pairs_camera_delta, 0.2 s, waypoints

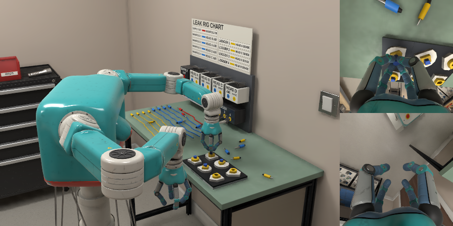R 11 273 1141, 2 94 34, 98 -9 18, 41, tips 0 -28 123, 28 0 123, 0 27 123, -27 0 123. L 178 151 1574, 3 93 36, 98 4 -18, 7, tips 0 10 123, 11 0 123, 0 -10 122, -9 0 123. Base. Camera 752, -2 -94 -35

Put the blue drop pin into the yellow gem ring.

R: position x=+0 y=+0 z=+0 grip=-1 thumb thumb_x=+0 thumb_y=+0 thumb_z=+0 index index_x=+0 index_y=+0 index_z=+0 middle middle_x=+0 middle_y=+0 middle_z=+0 ring ring_x=+0 ring_y=+0 ring_z=+0 | L: position x=+0 y=+0 z=+0 grip=-7 thumb thumb_x=+0 thumb_y=-13 thumb_z=-8 index index_x=-18 index_y=+2 index_z=-11 middle middle_x=+1 middle_y=+15 middle_z=-10 ring ring_x=+16 ring_y=+2 ring_z=-10 | base forward=+0 left=+0 turn_left=+0.0
